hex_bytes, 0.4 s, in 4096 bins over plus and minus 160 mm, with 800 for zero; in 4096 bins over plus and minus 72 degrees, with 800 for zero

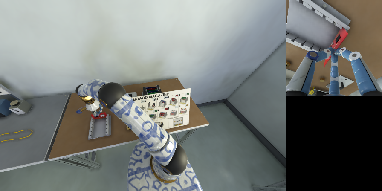R -350 662 399, 0 100 0, -22 0 98, 0, tips 0 -8 147, 5 5 146, -7 5 146. Base. Camera 1595, 0 75 66, 100 0 0

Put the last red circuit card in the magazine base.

8048007B7800800800F0780083F7D77B47D67C48397D57CA800800800
